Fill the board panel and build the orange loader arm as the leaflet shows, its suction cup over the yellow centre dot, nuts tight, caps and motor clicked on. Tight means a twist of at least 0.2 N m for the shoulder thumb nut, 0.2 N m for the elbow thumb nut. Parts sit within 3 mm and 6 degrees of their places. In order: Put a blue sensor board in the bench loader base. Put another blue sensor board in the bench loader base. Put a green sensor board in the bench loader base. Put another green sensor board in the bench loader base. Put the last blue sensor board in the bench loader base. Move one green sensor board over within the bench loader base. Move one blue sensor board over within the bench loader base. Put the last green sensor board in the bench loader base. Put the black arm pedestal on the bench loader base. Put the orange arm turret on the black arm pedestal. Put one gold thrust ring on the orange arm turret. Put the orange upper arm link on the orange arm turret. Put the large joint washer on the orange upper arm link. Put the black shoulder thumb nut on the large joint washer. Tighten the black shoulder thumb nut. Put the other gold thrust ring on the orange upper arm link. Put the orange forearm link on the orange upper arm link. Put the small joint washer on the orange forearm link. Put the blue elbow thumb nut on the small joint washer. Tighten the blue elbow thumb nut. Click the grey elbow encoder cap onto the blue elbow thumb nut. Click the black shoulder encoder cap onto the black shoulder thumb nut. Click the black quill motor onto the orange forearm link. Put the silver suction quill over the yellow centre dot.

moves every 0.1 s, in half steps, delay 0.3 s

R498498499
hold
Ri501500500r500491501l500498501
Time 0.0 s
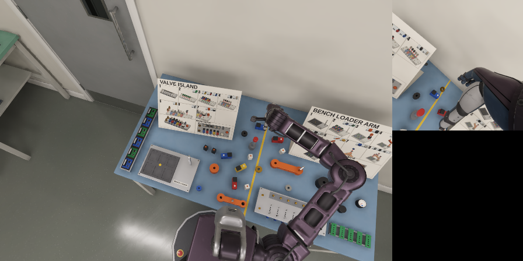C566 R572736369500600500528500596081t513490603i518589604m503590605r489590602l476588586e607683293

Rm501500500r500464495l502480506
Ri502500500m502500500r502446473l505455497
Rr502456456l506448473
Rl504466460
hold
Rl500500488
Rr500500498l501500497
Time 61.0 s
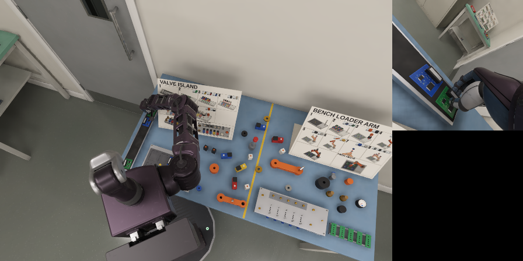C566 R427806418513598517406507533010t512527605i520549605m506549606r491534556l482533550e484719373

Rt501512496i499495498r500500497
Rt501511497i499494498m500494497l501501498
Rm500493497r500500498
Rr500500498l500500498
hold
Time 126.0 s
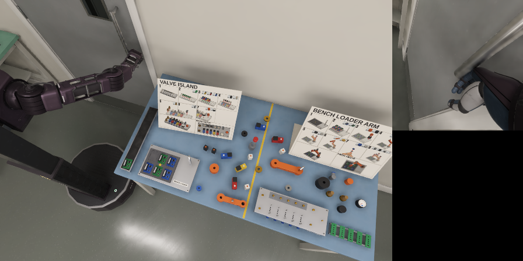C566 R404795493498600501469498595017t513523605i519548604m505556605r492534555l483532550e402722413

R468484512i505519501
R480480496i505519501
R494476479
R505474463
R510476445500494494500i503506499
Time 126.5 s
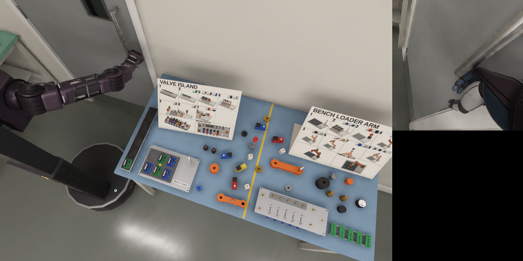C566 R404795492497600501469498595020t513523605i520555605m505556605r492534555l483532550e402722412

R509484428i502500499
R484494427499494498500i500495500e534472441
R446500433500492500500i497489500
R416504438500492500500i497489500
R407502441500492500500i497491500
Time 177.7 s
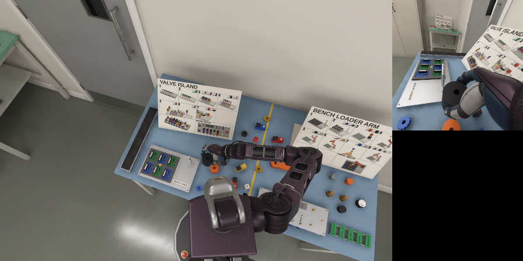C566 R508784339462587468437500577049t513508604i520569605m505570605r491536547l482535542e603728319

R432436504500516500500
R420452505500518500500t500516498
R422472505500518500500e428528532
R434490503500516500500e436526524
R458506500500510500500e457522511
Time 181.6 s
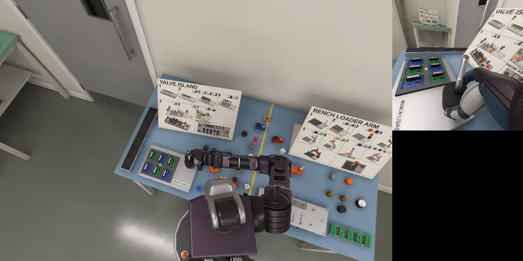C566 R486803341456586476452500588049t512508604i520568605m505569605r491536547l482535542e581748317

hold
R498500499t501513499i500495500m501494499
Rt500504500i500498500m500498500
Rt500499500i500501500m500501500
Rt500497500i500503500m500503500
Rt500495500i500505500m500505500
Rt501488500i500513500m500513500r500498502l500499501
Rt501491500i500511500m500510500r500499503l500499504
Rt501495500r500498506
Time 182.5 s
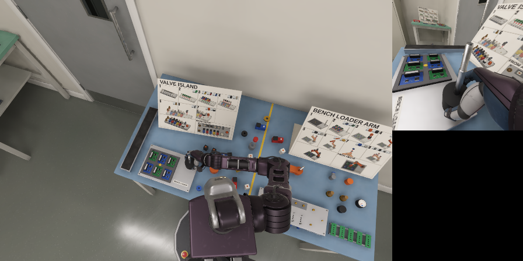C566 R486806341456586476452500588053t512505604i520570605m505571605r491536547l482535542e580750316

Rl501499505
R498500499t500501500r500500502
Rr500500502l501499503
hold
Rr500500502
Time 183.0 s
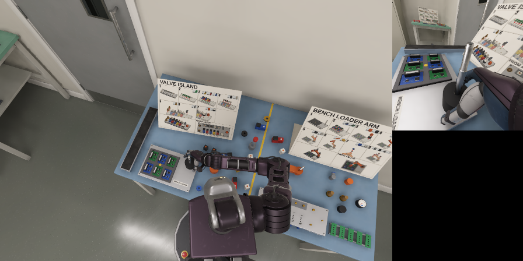C566 R486806341456586476452500588074t513496604i520582605m505582605r492534553l482533547e580750316

Rl500500501
R502490501t500503501i500499500m501499500r500500501
R512472507t500509501i500497500m500496500r500500499l500500499
R525450513t500514501i499494501m500493500r500500497l500500498e532462522
R535430519t501516500i499493501m500492500l501500498
R552432511498506499500t500498500i500499500m500499500r500500502l500500501
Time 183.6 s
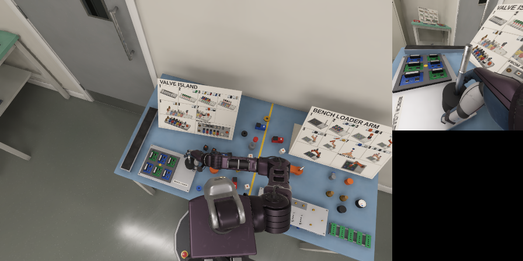C566 R486805341456586476452500588071t513498605i520581605m505582605r492534555l482532550e580750316

R573450492498514499500t500491499m500502500r500500502
R586478472500522500500
R590502458500526500500t500495499m500502500r500500501
R577520458500526500500
R562530464500522500500
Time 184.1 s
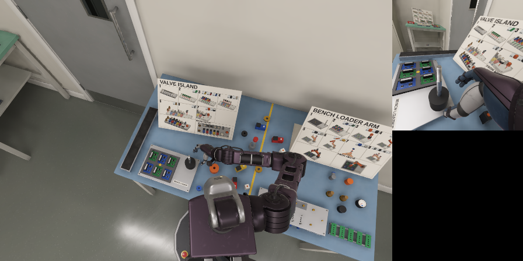C566 R503791342454587480461500592063t513502605i520578606m505577605r492534555l482532550e597740314

R541530475500514500500e528504454
R523530487500508500500e513504475
R507522496
R501512498
hold
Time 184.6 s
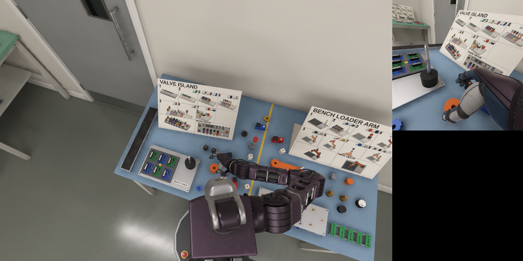C566 R517797335451586488476500597065t513501604i520578606m505578605r492534555l482532550e607742299

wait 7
R499498502
hold
hold
hold
R498518501
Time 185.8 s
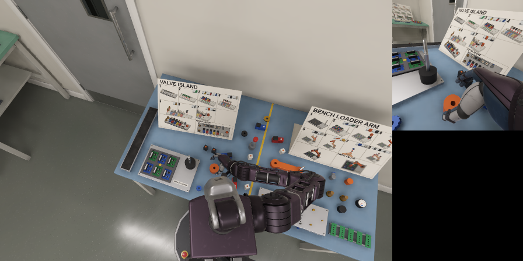C566 R518798335451586488476500597065t513501604i520578606m505578605r492534555l482532550e607742299

R499538502
R498550501
R498550499
R498540499
R498528499
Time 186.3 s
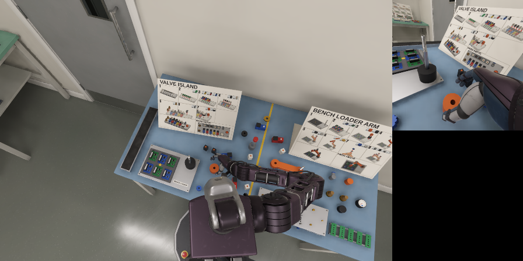C566 R518802335451586488476500597065t513501604i520578606m505578605r492534555l482532550e606744298

R500514500
R500504500499502498500
hold
R498500499
hold
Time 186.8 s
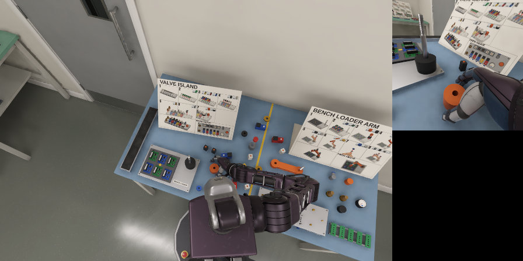C566 R518811335451586488476500597065t513501604i520578606m505578605r492534555l482532550e603748296

Rt500506500i500497500m500495500
hold
Ri500497500m500495500
Rt500505500i500497500m500495500
Rt500505500i500497500m500495500
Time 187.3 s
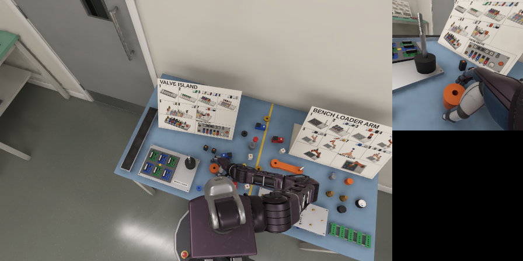C566 R518811335452587488477500597058t513504604i520576606m505575605r492534555l482532550e603748296

Rt500505500i500497500m500495500
Rt500504500i500496500m500495500
Rt500504500m500495500
Rt500499500i500496500m501500500
Ri500496500
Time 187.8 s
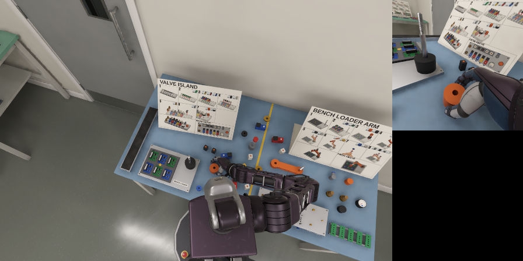C566 R518811335452587488477500597046t513510604i520571606m505568605r492534555l482532550e603748296

Ri500496500
Ri500495500
Rt500501500i500499500m499499500
Rt500507499i500497499m499497499r500500499
Rt501514499i500495499m499494499r500500497l501500498
Rt501517498i499493499m500493499
Rt501515498m500493499
Rt501515498i499491499m500491498r500500498l501500498
Rr500500498
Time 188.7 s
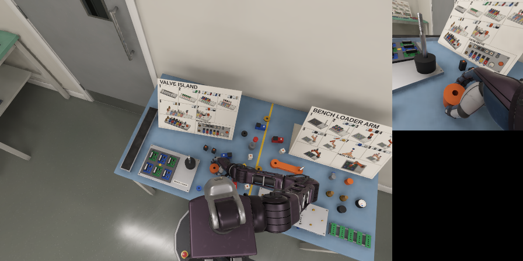C566 R518811335452587488477500597042t513512604i520566605m505567605r492534553l482533548e603748296

Rr500500498l501500498
Rr500500498l500500498
R498496501
R498478501t501516498r500500498l500500498
R498454501
R496426499e523466520
R494408500
R490398501m500493499r500501499l500501499
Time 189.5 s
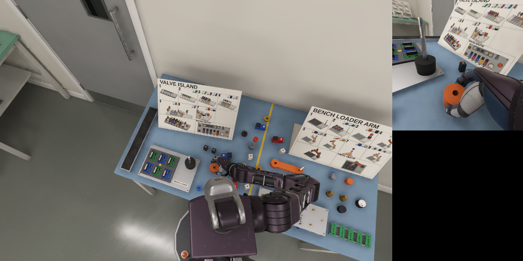C566 R518806335452587488477500597041t513512605i520565605m505566605r492534549l482533544e605746297

R484396503
R476396505
R466398506e487476548
R449410509m500492498r499501499l500501500e464488561
R431428513e441502568
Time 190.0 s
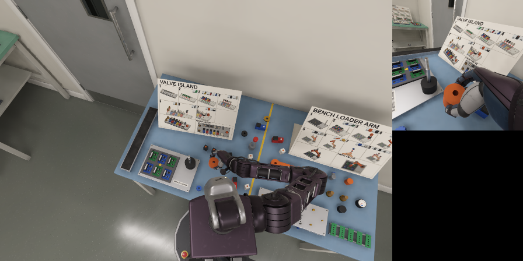C566 R515781336452587488477500597041t513512605i520565605m505566605r492534548l482533543e608738304

R413458516e419518564
R405484516e407526553
R414504514e417528536
R430514511e436524522
R456520507
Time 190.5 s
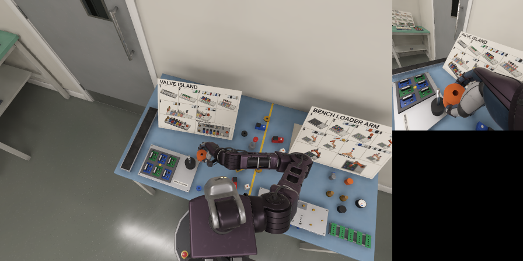C566 R497766339452587488477501597041t513512605i520565605m505566605r491535547l482534543e591739320

R478520503
R492514500
hold
hold
hold
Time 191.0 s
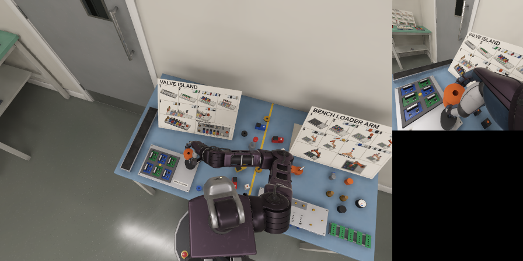C566 R487770341452587488477501597041t513512605i520565605m505566605r491535547l482534543e581744322

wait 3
R498502499
R496506499
R496508499
R498510499
R498512501
R498512501
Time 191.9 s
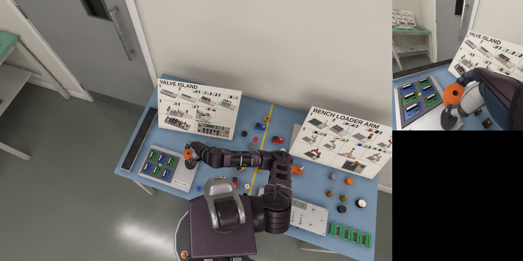C566 R487771341452587488477500597041t513512605i520565605m505566605r491535547l482534543e581744321

R498512499
R497510497
hold
hold
hold
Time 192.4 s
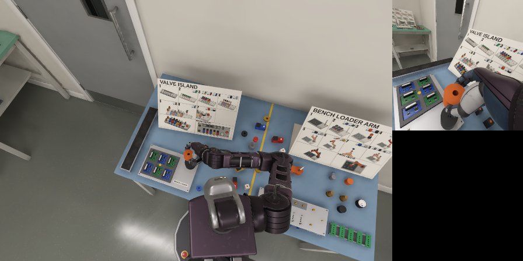C566 R486774341452587488477500597041t513512605i520565605m505566605r491535547l482534543e581745320

R498516501
R498534501
R500548500
R499552498e503514482
R498556499e501514483
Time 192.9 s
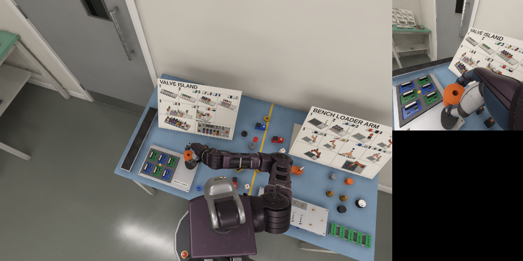C566 R486778341452587488477501597041t513512605i520565605m505566605r491535547l482534543e581747319

R498556499e499516482
R498554499e499516482
R498550499
R498538499
R498526499
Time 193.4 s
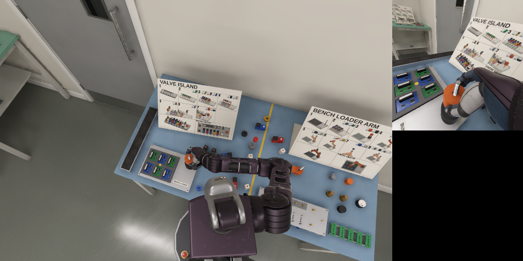C566 R487792341452587488477500597041t513511605i520565605m505565605r491535547l482534543e581751314

R498514501
hold
hold
Rt501512498i499494499m500495499r500501500
Rt500504500i500498500m500498500
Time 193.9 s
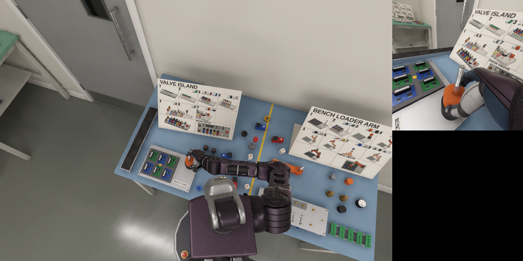C566 R487798341452587488477500597042t512511605i520565605m505566605r491536547l482534543e580753312

Rt500499500i500501500m500501500r500499500
Rt500497500i500503500m500503500r500499500
Rt500496500i500505500m500505500
Rt500489500i500513500m500512500r500500501l500499502
Rt500491500i500511500m500510500r500499505l500499504
Rt500495500i500507500
R499498498
R506484500r500500502l500500501
R516470504r500500502l500500501
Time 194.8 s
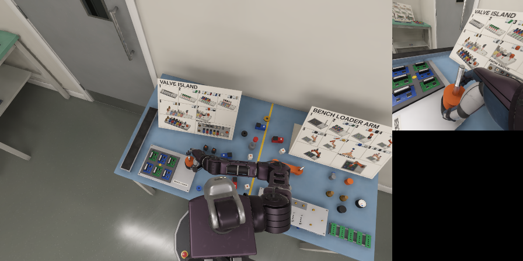C566 R487798341452587488477500597065t512500605i520578606m505577605r491534550l482533546e580753312

R525454505
R527446506r500500502l501500501
R527446506l501500501e534468517
R523454506e530470516
R516468504500498500500r500500501l500500501
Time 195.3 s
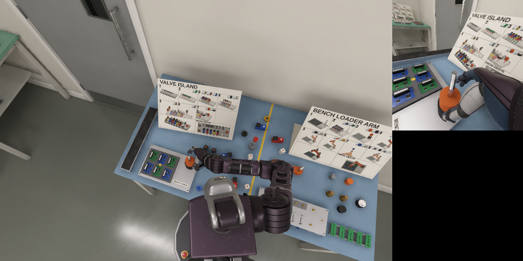C566 R490792342451587488477500597066t512500605i520578606m505578605r492534554l481533548e583750313

R509478503
hold
Rl500500501
R498500499
hold
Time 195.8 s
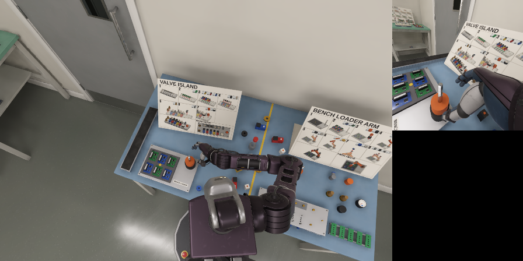C566 R496782344451587488476500597066t512500605i520578606m505578605r492534556l482533549e590744316

hold
Rm500499500
Rt500498500i498503500m499488498
Rt500494499i495507499m499468484
Rt500491499i494509499m500463468
Rt501491498i495507498m501472464
Rt500494499
hold
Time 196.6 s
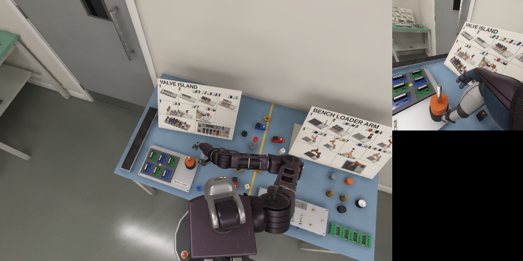C566 R496781344451587488476500597060t512497604i517583605m504555597r492534556l482533550e590744316

Rt500499500m500499495
Rm500500496
hold
hold
hold
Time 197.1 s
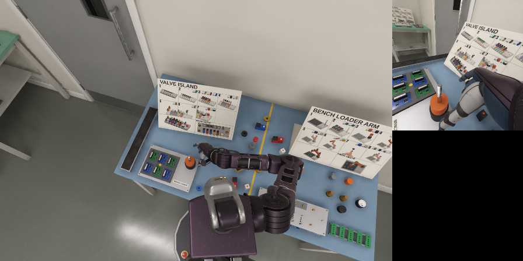C566 R496781343451587488476500597061t512489603i513589604m505536565r492534556l482533550e590744316

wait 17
R522504496t500504501i500496501
R548506494501500498500t500510500i499487496
R576510489t500511496i500482488
R593514489501500498500t500512490i500486487
R602518486501500496500t500511487i500497494e584452452
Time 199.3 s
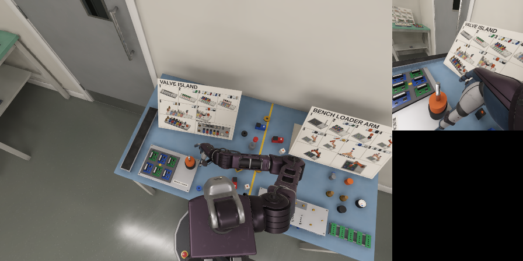C566 R500782343452587488476500597054t513493604i513583604m505536562r492534556l482533550e594743314

R607518486501500496500t500505493i500499497e579444451
R604518485501500496500t500504496i500501500e574444446
R605520487501500496500t500502501i501496498r500500499l501500499e564444443
R605522487501500496500t500500499i500499499r500500499l501500500e555442446
R605524487501500496500t500501500i500498500
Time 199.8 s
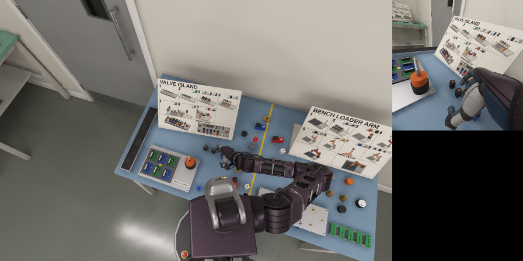C566 R527787340455588489476500597033t513508593i513570592m505536562r492534556l482533550e614731301

R605526487501500496500t499501498i499501500r500500501
R605528487501500496500
R601532488501500496500t500500499i500501500
R595536488501502496500
R581540490
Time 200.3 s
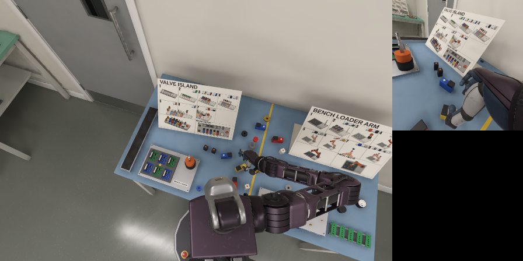C566 R554793337458590490476499597030t513510591i513569592m505536562r492534556l482533550e626717288

R562540492499500496500
R536534495
R518526499
R504516501
R500506500
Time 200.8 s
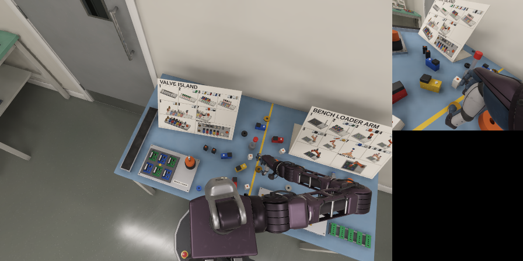C566 R573802334460591490476500597030t513510591i513569592m505536562r492534556l482533550e628715282

R498500501502500499500
hold
hold
hold
hold
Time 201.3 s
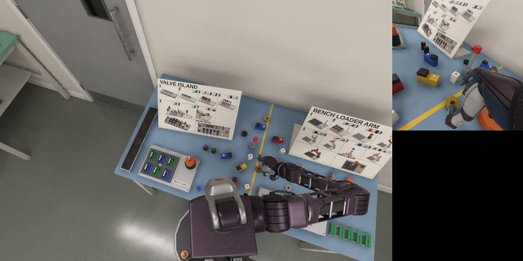C566 R574805334460591491476500597030t513510591i513569592m505536562r492534556l482533550e628717282

R498518499
R498536499
R498548499
R498548501
R498540501
R500528500
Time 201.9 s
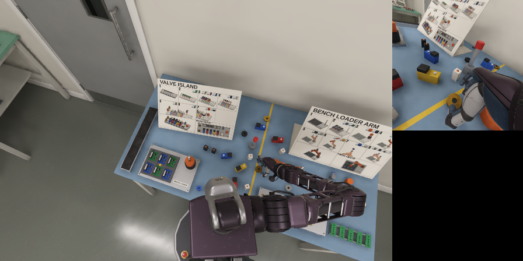C566 R574811334460591491476500597030t513510591i513569592m505536562r492534556l482533550e626722281

R498514501
Rt499500500
hold
Rt498500500
hold
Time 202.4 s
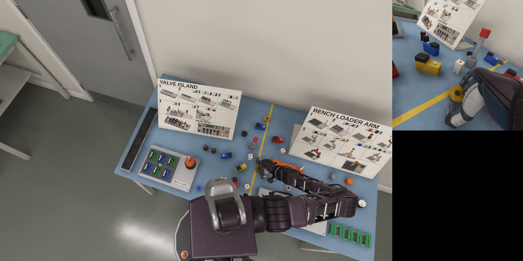C566 R575816334460591491476500597030t514510591i513569592m505536562r492534556l482533550e624727281

Rt499504500i500495500
hold
Rt500506500
Ri501495500
Rt500506500i501495500
Ri501495500
Ri500495500
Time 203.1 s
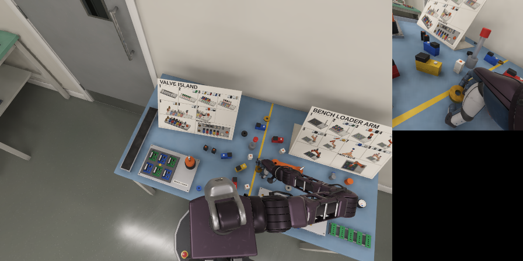C566 R575817334460591490476500597027t514511591i513565592m505536562r492534556l482533550e624727281

Rt499498500i500497500
Rt499500499i500498499r500500499
Rt499504499i501496498m500500498r500500497l500500498
Rm500500497
Rt499505500i500496499
Rt499505500i500494499m500500497r500500498l501500498
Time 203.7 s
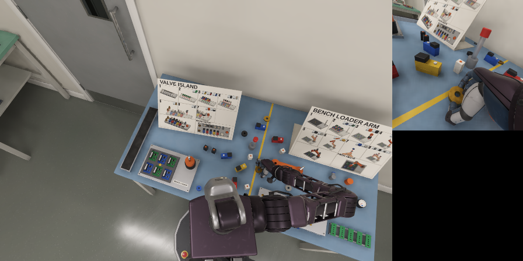C566 R574817334460591491476500597021t514514590i514559591m505536562r492534555l482533550e623727281

Ri501494499m500500497r500500498
Rr500500498l500500498
R499498502t499504499m500500497r500500498l500500498
R496478501
R492454502m500500497r500500498l500500498
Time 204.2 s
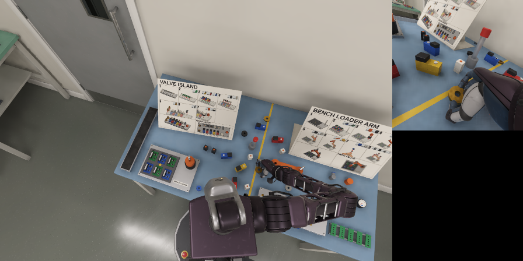C566 R574817334460591491476500597019t514516591i514559592m505536557r492534552l483533547e623727281

R476428503t500502499i500495499m500501498r500501498
R455414503t500503499l500501499
R435416505i501494498
R420426505t500504498i501493497r500501499l500501499
R408438507e492500534
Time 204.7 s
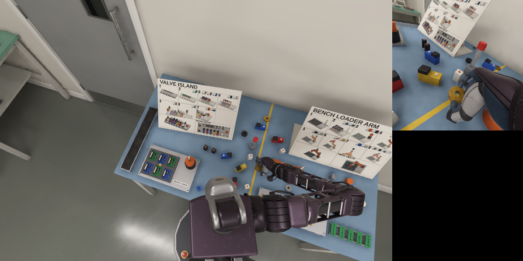C566 R570804335460591491477499597019t514517591i514560592m505537554r492534549l482534544e627718283

R402448507m500501499l500501499
R398456508r500501499
R394460507
R392464508
R392466510
